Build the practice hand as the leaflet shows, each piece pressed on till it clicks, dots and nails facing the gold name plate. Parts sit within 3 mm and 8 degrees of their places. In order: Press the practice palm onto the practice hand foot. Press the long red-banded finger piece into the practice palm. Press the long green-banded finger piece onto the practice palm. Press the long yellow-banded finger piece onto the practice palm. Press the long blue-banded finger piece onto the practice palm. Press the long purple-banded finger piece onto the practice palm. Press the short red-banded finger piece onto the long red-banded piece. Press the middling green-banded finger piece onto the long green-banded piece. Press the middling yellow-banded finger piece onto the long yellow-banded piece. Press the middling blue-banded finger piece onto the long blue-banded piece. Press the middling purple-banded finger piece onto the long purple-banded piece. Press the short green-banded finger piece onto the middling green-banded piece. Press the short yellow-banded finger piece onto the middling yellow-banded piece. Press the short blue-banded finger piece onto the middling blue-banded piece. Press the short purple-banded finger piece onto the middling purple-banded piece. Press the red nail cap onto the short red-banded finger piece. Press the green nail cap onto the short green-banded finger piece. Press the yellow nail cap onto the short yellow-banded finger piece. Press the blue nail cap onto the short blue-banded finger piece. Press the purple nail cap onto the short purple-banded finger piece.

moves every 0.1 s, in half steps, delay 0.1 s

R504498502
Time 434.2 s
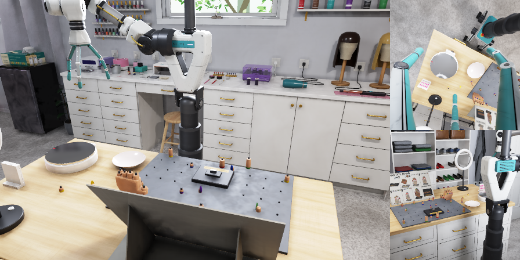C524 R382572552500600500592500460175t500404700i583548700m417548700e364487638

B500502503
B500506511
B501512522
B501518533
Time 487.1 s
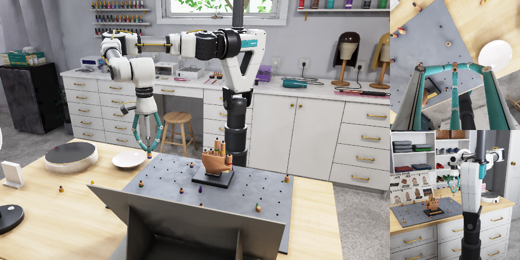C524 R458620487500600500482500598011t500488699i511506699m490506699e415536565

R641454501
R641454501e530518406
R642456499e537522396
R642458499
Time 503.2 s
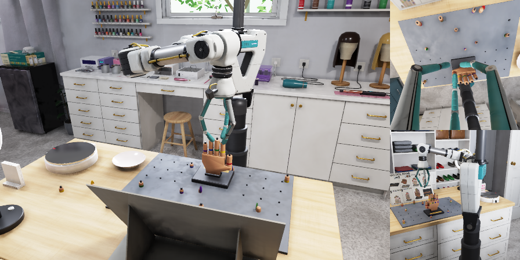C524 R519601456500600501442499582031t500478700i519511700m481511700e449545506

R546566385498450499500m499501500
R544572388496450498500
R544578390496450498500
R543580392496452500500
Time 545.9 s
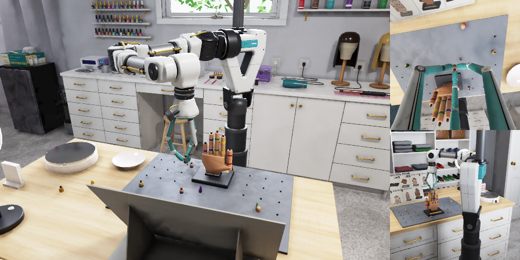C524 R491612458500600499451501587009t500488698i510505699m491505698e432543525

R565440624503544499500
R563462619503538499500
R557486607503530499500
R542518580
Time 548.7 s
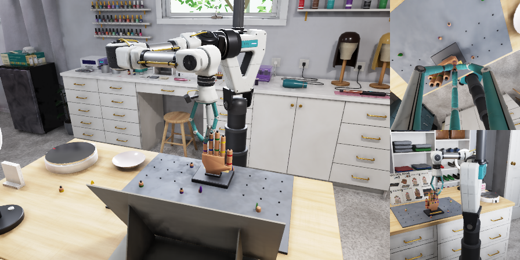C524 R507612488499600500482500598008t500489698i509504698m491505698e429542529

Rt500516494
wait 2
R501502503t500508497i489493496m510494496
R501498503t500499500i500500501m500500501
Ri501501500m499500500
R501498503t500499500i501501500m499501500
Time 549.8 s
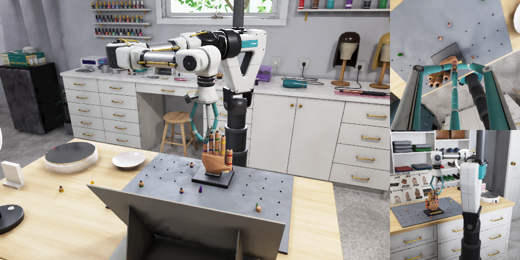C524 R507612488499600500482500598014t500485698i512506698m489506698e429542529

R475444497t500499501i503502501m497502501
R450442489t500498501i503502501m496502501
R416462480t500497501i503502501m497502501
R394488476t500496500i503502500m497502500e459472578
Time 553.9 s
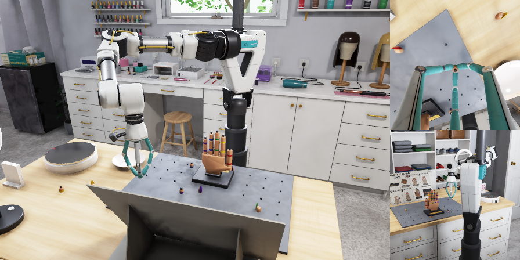C524 R448638472500600500482500598011t500489698i511506699m489507698e419534552

hold
hold
hold
R517480506
R536462508
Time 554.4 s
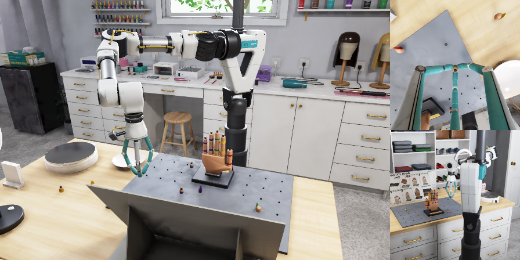C524 R448637472500600500482500598011t500489698i511506699m489507698e419534552

R563440512
R583430515
R600422519
R608422520
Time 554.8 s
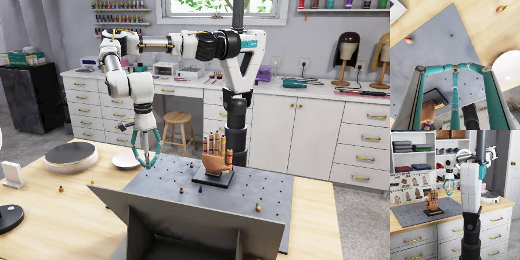C524 R459627474500600499482501598011t500489698i511506699m489507698e419533552

R612422520
R616422522
R616422522
R616424522
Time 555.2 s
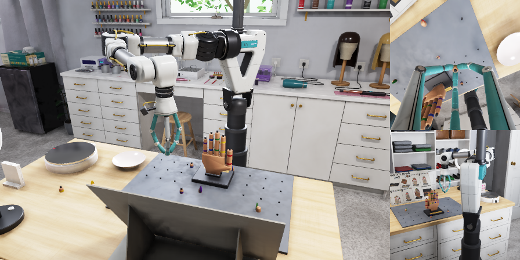C524 R475616477500600499482501598011t500489698i511506699m489507698e420535548

R616426522
R616428522
R618428523
R618430523i488494495e548522414
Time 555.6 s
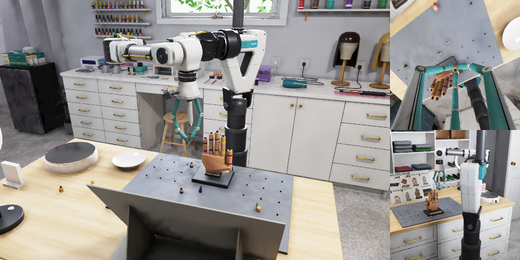C524 R496603480500600499482501598011t500489698i511506699m489507698e426540534

R615436524e555516413
R605446521e556508420
R582470519
R556492513
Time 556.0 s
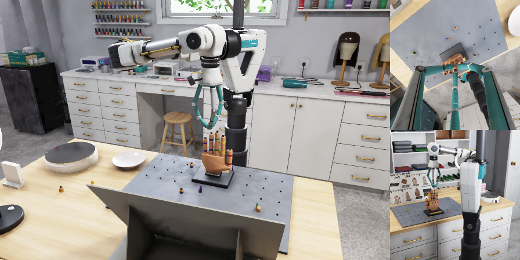C524 R514594483500600500482500598011t500489698i510507699m489507698e436542520

R529508509
R513510506
hold
R501502503
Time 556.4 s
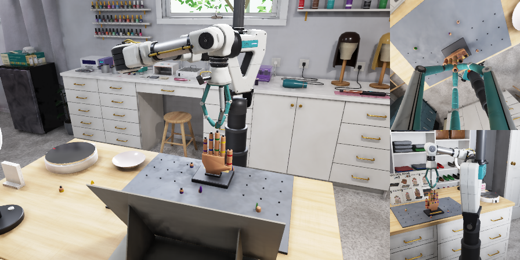C524 R517596484500600500482500598011t500489698i510507699m489507698e438543517

hold
hold
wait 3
R504502502501500503500
R504506502503500504500
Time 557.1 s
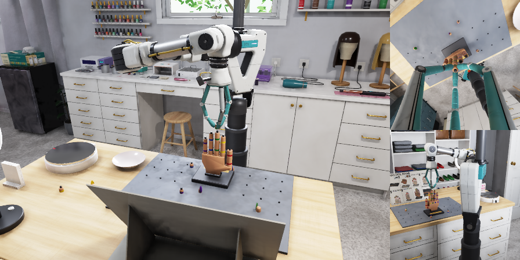C524 R517596484500600500482500598011t500489698i510507699m489507698e438543518

R504510502
R504510502
R501510503
R501508503
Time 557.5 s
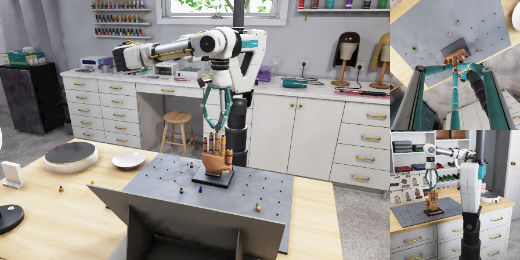C524 R517598484499600501482499598011t500489698i510507699m489507698e439543517

hold
hold
hold
hold
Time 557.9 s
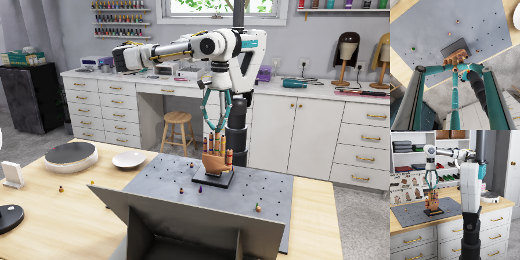C524 R517599484499600501482499598011t500489698i510507699m489507698e439544517

R502500505t500513495i481490492m517489493
R503502504t500516494i478489490m520487491
R503508504i478488490m521487491
R501510503
R501510503
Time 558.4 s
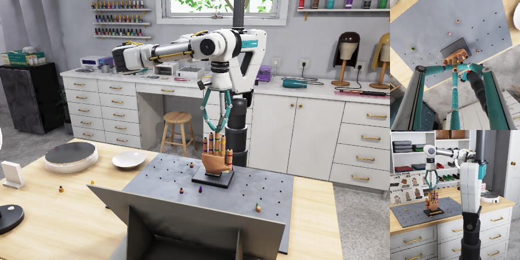C524 R517600484499600501482499598010t500490698i510507698m489507698e438544517

hold
hold
R501502503t500512496i484491493m516490494
R503498504t500504499i494497498m506497498
Rt500499500i501500500m499500500
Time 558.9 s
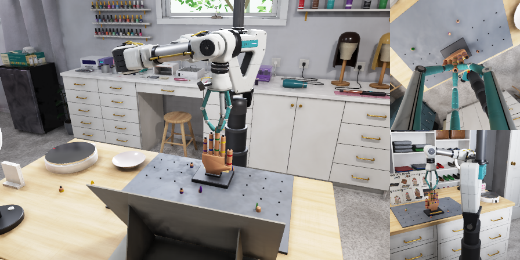C524 R517600484499600501482499598011t500489698i510507698m489507698e438544517

Rt500499500i501501500m499500500
R500498504t500498500i501501500m499501500
R500494504t500498500i501501500m498501500
R500476504t500497500i502501500m498501500
R495454502t500498500
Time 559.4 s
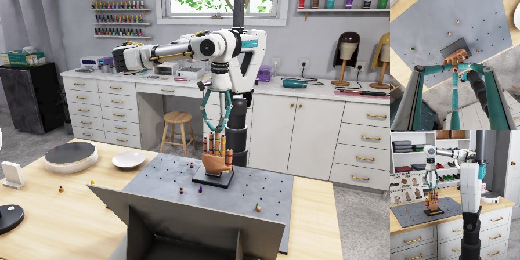C524 R517600484499600501482499598017t500486698i512508699m487508699e438544517

R471438500500498500500t500498500i502501500
R440434496500494500500t500497501i502500501m498501501
R403450494500488500500t500497501i502500501
R376472490500482500500
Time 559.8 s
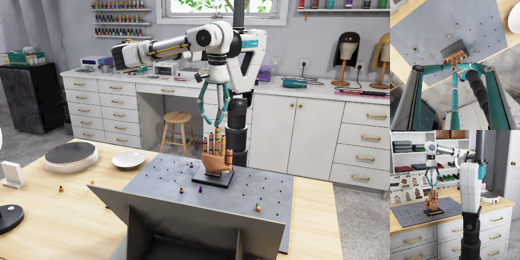C524 R512591483499600501480499598022t500483699i515509699m485509699e435541521

R361498489500476500500i501500500m499500500
R358514487500472500500t500499500i501501500m499500500
R359526488500468500500m499500500
R361532489500466500500t500498500i501501500m499501500
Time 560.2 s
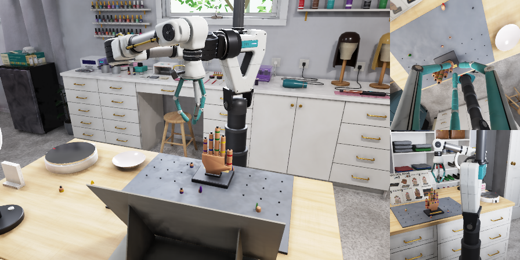C524 R492590481499600501469499595025t500481699i516510700m484510699e426538534

R362538487499466502500e461480595
R364542488497466501500i501500500m499501500e471484584
R364544488497466501500i501500500m499500500e477486576
R364546488498466499500e481486568
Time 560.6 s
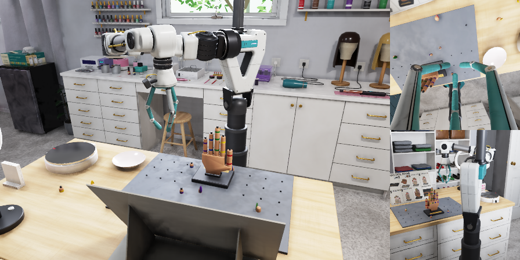C524 R467597478499600501450499586028t500479699i517510700m482511700e418534553

R364548488500466500500e487490551
R366550489498466499500t500499500e490492544
R367554490497466501500e493494534
R367554490497466501500e494500526
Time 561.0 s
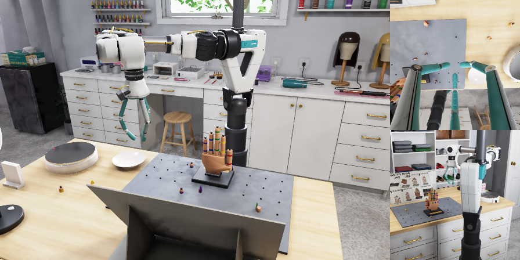C524 R445606476500600501434499575029t500479699i518510700m482510700e416533561

R368554488497466501500
R368556488499466502500
R368558488499466502500
R370560489497466501500
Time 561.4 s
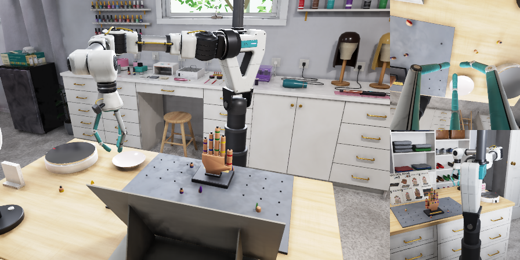C524 R423615473500600501421500562029t500478699i518510700m482510700e416533562

R370560489497466501500
R370562489497466501500e507524461
R373562488497468501500e511532450
R375564487497472501500
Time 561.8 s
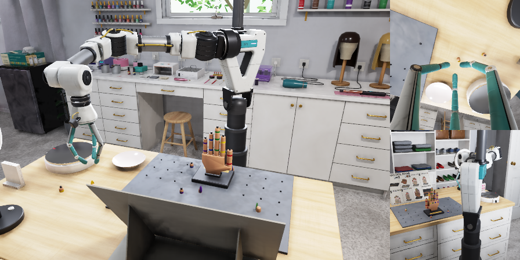C524 R401626471501600501411500546029t500478699i518510700m482510700e417536557

R380564487499478502500
R390564490499484502500
R413556492
R440548496
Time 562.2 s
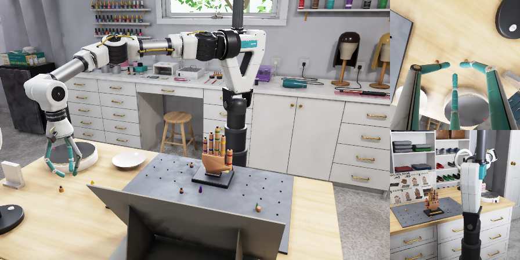C524 R384636469501600501406501535029t500478699i518510700m482510700e420540549

R468530498
R488518503
hold
R506500505499500502500
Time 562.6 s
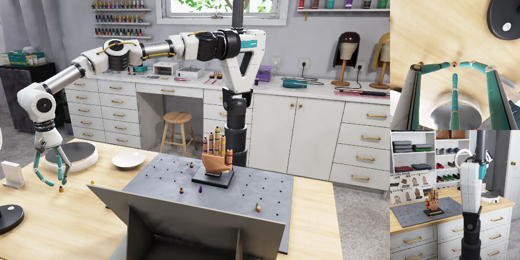C524 R375643468501600500406501533029t500478699i518510700m482510700e423543541

hold
hold
hold
R509506509
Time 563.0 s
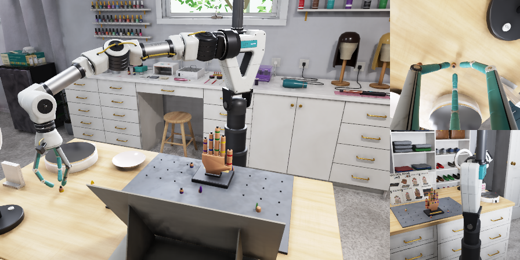C524 R375643468500600500406500533029t500478699i518510700m482510700e423543541

R511518510
R511528510
R507532508t500502500i497498500m503499500
R505526507t500504500i495497500m504497500
